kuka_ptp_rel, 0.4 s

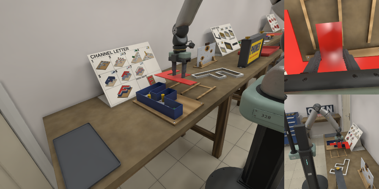R joints 96 28 2 120 6 33 -96, 23 -432 883, 7 0 -100, 4 100 1, 52. Torso joints 520. Camera 608 34 1148, -51 -73 -44, -78 62 -12

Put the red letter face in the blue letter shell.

PTP_REL {A1 -9.64, A2 -2.05, A3 -1.20, A4 2.54, A5 -2.72, A6 -1.22, A7 9.61}
GRIP(42.3)
